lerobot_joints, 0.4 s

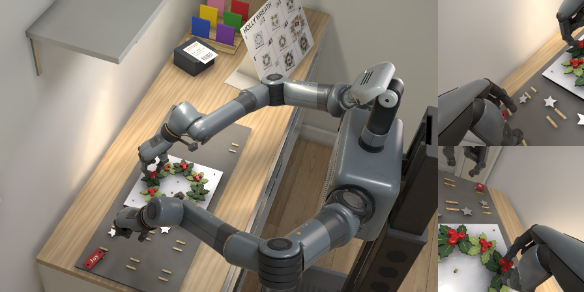R joints 62 33 -57 92 51 -65 30, 649 30 69, 1 0 -100, 81 59 0, 7, tips 16 30 123, 25 61 125, 6 45 64, -14 42 57. L joints 105 87 -119 115 72 -33 48, 614 287 101, 0 0 -100, -98 20 0, 17, tips 17 -23 123, 26 -69 125, 6 -44 74, -13 -40 67. Torso joints 553. Base. Camera 241 1154 1486, 12 -67 -73, -96 -26 7
{"right_j1.pos": 62.0, "right_j2.pos": 33.5, "right_j3.pos": -56.9, "right_j4.pos": 91.8, "right_j5.pos": 51.4, "right_j6.pos": -64.7, "right_j7.pos": 30.5, "right_grip.pos": 7, "right_thumb_x.pos": 15.6, "right_thumb_y.pos": 29.7, "right_thumb_z.pos": 123.4, "right_index_x.pos": 24.8, "right_index_y.pos": 61.3, "right_index_z.pos": 124.8, "right_middle_x.pos": 5.6, "right_middle_y.pos": 45.0, "right_middle_z.pos": 63.5, "right_ring_x.pos": -13.5, "right_ring_y.pos": 42.4, "right_ring_z.pos": 56.9, "left_j1.pos": 105.2, "left_j2.pos": 86.9, "left_j3.pos": -119.1, "left_j4.pos": 114.7, "left_j5.pos": 72.2, "left_j6.pos": -33.1, "left_j7.pos": 48.3, "left_grip.pos": 17, "left_thumb_x.pos": 16.9, "left_thumb_y.pos": -23.3, "left_thumb_z.pos": 123.4, "left_index_x.pos": 25.6, "left_index_y.pos": -69.4, "left_index_z.pos": 124.9, "left_middle_x.pos": 5.6, "left_middle_y.pos": -43.6, "left_middle_z.pos": 74.5, "left_ring_x.pos": -13.1, "left_ring_y.pos": -40.3, "left_ring_z.pos": 66.8, "t1.pos": 553.2, "forward.pos": 0.0, "left.pos": 0.0, "turn_left.pos": 0.0}

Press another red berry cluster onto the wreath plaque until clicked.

{"right_j1.pos": 61.7, "right_j2.pos": 33.2, "right_j3.pos": -57.2, "right_j4.pos": 91.3, "right_j5.pos": 51.0, "right_j6.pos": -64.2, "right_j7.pos": 30.4, "right_grip.pos": 0, "right_thumb_x.pos": 18.9, "right_thumb_y.pos": 42.8, "right_thumb_z.pos": 120.2, "right_index_x.pos": 23.9, "right_index_y.pos": 48.5, "right_index_z.pos": 120.8, "right_middle_x.pos": 5.6, "right_middle_y.pos": 45.1, "right_middle_z.pos": 63.6, "right_ring_x.pos": -13.3, "right_ring_y.pos": 41.7, "right_ring_z.pos": 57.5, "left_j1.pos": 105.2, "left_j2.pos": 86.9, "left_j3.pos": -119.1, "left_j4.pos": 114.6, "left_j5.pos": 72.3, "left_j6.pos": -33.0, "left_j7.pos": 48.2, "left_grip.pos": 17, "left_thumb_x.pos": 16.9, "left_thumb_y.pos": -23.4, "left_thumb_z.pos": 123.4, "left_index_x.pos": 25.1, "left_index_y.pos": -69.5, "left_index_z.pos": 124.9, "left_middle_x.pos": 5.6, "left_middle_y.pos": -43.7, "left_middle_z.pos": 74.6, "left_ring_x.pos": -13.1, "left_ring_y.pos": -40.3, "left_ring_z.pos": 66.9, "t1.pos": 553.2, "forward.pos": 0.1, "left.pos": 0.0, "turn_left.pos": 0.0}
